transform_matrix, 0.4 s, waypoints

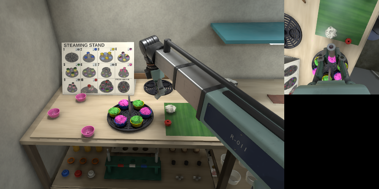R 529 -496 949, -17 -13 -98, -60 80 0, 20. Base. Camera 272 268 1456, 35 -76 -55, -91 -40 -3
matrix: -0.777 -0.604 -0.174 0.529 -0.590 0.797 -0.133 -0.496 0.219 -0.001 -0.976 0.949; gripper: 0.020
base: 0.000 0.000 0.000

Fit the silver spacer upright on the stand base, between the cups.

matrix: -0.521 -0.726 -0.449 0.617 -0.547 0.688 -0.477 -0.444 0.655 -0.003 -0.755 0.992; gripper: 0.010
